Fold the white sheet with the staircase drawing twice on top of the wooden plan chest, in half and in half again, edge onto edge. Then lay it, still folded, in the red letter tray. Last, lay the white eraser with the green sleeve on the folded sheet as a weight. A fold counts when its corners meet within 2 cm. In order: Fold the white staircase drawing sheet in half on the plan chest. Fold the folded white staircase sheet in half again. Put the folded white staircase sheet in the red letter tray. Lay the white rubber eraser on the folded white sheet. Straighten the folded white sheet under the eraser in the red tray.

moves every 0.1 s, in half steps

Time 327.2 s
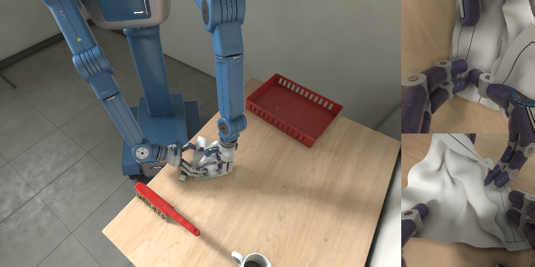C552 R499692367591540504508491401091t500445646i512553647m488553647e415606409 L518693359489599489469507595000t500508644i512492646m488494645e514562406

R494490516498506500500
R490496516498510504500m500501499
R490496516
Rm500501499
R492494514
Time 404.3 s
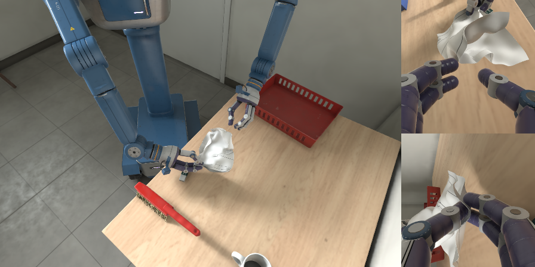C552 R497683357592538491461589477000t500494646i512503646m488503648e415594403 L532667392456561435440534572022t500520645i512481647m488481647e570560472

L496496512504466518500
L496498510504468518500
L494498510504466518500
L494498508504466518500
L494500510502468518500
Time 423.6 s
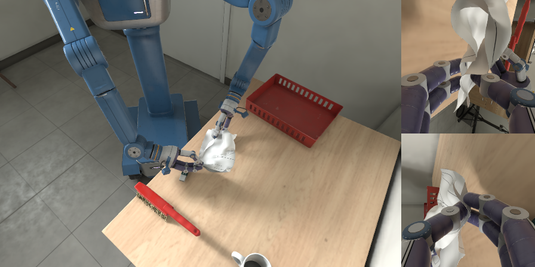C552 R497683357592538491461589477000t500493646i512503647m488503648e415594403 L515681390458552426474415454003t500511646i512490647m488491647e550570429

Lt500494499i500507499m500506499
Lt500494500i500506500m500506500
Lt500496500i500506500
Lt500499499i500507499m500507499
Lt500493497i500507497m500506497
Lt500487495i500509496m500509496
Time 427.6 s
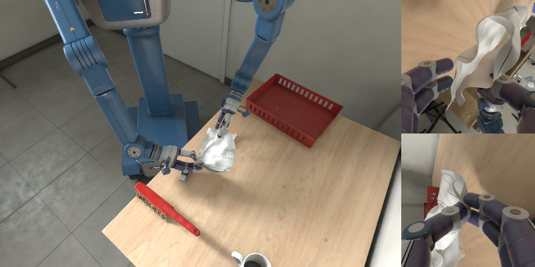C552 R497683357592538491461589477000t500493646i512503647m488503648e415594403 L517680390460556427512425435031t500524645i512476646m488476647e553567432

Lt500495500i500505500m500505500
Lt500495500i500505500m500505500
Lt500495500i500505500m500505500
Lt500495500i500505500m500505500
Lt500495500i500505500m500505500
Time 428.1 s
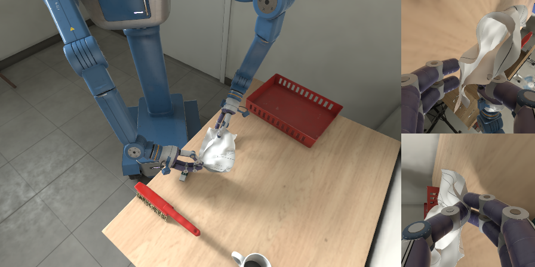C552 R497683357592538491461589477000t500493646i512503647m488503648e415594403 L517680390460556427512425435016t500517645i512483646m488483647e553567432

Lt500495500i500505500m500505500
Lt500495500i500505500m500505500
Lt500495500i500505500m500505500
Lt500495500i500505500m500505500
Lt500495500i500505500m500505500
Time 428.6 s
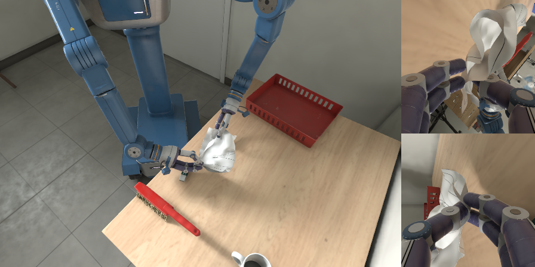C552 R497683357592538491461589477000t500493646i512503647m488503648e415594403 L517680390460556427512425435004t500510646i512490647m488489647e553567432

Lt500495500i500505500m500506500
Lt500494500i500506500m500506500
Lt500495499i500507499m500507499
Lt500498499i500508499m500508499
Lt500491496i500507497m500507497
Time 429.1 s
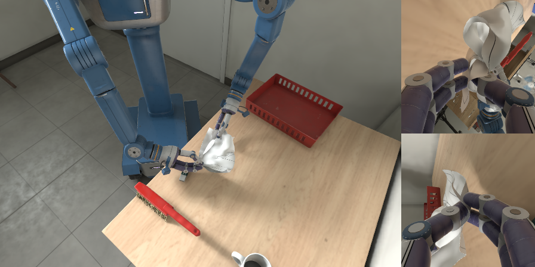C552 R497683357592538491461589477000t500494646i512503647m488503648e415594403 L517680390460556427512425435000t500510648i512493649m488495649e553567432

Lt500486494i500510495m500509495
Lt500482492i500512494m500511494
hold
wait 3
R496486512486494498500 L496502500500500496500
R496482512472488498500 L492508498500502492500
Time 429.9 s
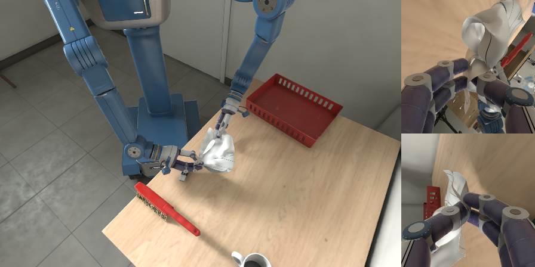C552 R497683357592537491462588473000t500494646i512503647m488503648e415594403 L517680390460556427511424436000t500508647i512493648m488494648e552567432

R496480510466484501500 L488510496500502492500
R498480510466484501500 L488510496502500492500
R498480512466484499500 L488508496502500490500
R498480514468484499500 L488508496500500490500
R498482512468484501500 L488510496500502490500
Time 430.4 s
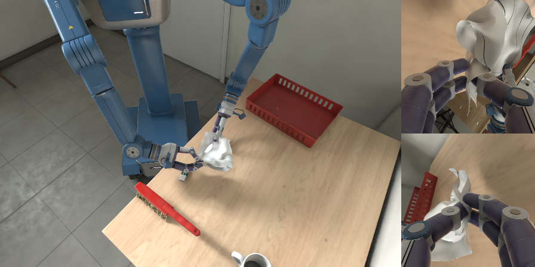C552 R496680357593535493468575442000t500494646i512502646m488503648e415592402 L514683388465560428505424435000t500508647i512493648m488494648e546568425

R498482512466484501500 L488510496502502490500
R498480514466484499500 L488508494502500492500
R498480516468482497500 L488508494502500492500
R498482518468482497500 L488508494502502492500
R498484518468482499500 L488508494500502492500
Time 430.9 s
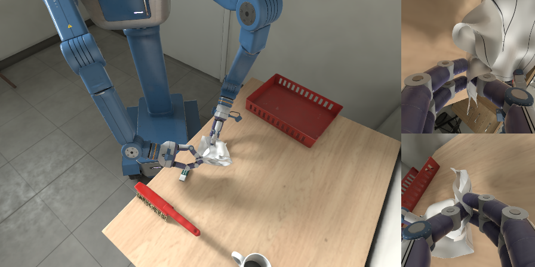C552 R496678358594533497479553418000t500494646i512502646m488503648e415591402 L511686385469563429498425434000t500508647i512493648m488494648e539569420

R498484518468482499500 L488510494500502490500
R498484518468484497500 L488508496502502490500
R498484518468484497500 L488508494502502492500
R498484518470482498500 L488506494502500492500
R498486516482488498500 L492504498
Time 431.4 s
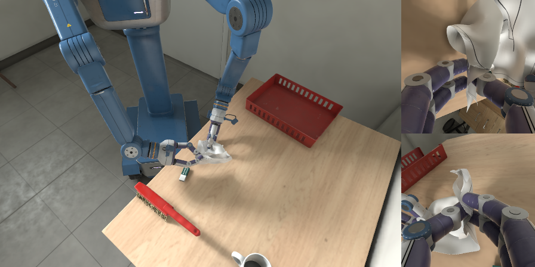C552 R497676361595531502493527404000t500494646i512502646m488503648e415590401 L508689383473567430491426433000t500508647i512493648m488494648e532570415

R498490512
hold
R498492510500500500500
hold
hold
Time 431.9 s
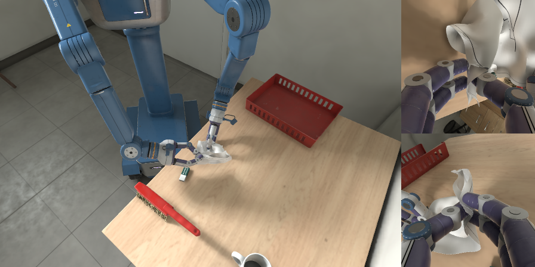C552 R496676361595531503495524403000t500494646i512502646m488503648e415590401 L507689383474567430491426433000t500508647i512493648m488494648e531570414

hold
hold
R498492518490494498500 L496502500500502496500
R498496522480490498500 L492504498502504492500
R498498524476488498500 L488506496504504490500
R498496524478488498500 L488506496504502488500
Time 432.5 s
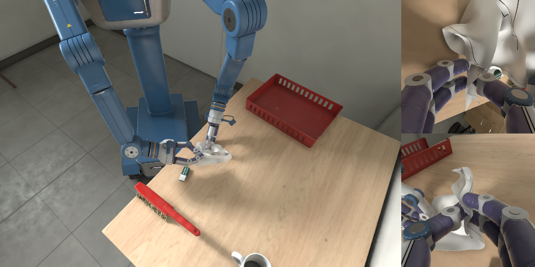C552 R496676362595531504499515401000t500494646i512502646m488503648e415590402 L506690382475568431487427432000t500508647i512493648m488494648e528570412

R498496524478488498500 L488508496502502488500
R498496522480488498500 L488508496502504490500
R498496518488492500500 L492504498
R498492512496496500500
hold
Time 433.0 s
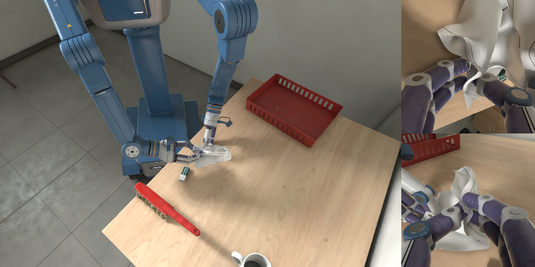C552 R496677365595531507508499400000t500494646i512502646m488503648e415590402 L504691381480571433480430431000t500508647i512493648m488494648e523570410

hold
L498498500
L498494496t500490495i500507497m500507496
L498492496t500500497i500498498m500498497
L498494498t500507498i500493498m500492498
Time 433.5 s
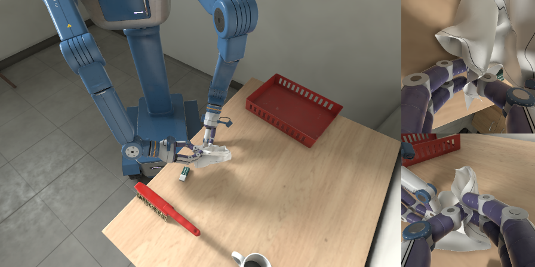C552 R496677365595531508508499400000t500494646i512502646m488503648e415590402 L504690380480571433480430431000t500508646i512492647m488493647e522569409

Lt500509499i500492499m500492499
L498498502500500500500i500493500
R498492510 Li500497501
Lt500501500
L502498506
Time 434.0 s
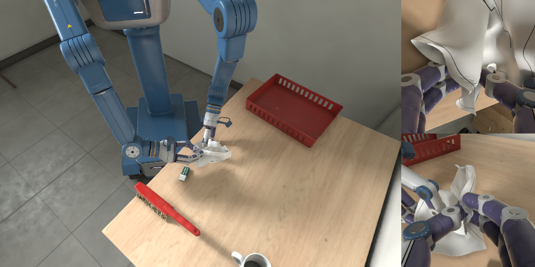C552 R496677365595531508508499400000t500494646i512502646m488503648e415591402 L504690380480572433480430431014t500517645i512485647m488485647e522568409

L504498518
L509496532
L511494542
L513490548
L513486548498502502500
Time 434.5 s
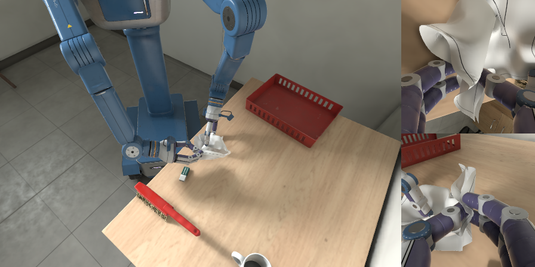C552 R496677365595531508508499400000t500494645i512502646m488503648e415591402 L506689389480572433480430431014t500517645i512485647m488485647e528569412

L511484546496502504500
L509484540496502506500
L509486532
L504490520
hold
